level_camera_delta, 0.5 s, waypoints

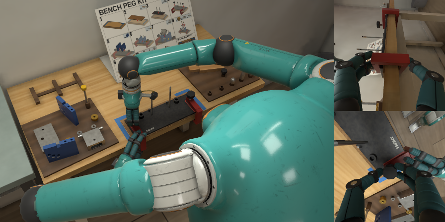R -90 872 725, 0 100 0, 3 0 -100, 25, tips 0 -21 145, 12 19 146, -12 22 146. L -64 943 670, 44 0 90, 0 100 -1, 70, tips 0 46 145, 12 -42 147, -12 -42 147. Base. Camera 934, 2 75 66, 100 -3 0

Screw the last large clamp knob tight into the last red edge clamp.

R501500500501626501485t500511496i500493498m500490497 L500500500500500500485t500474496i500516498m500516498 B500500500
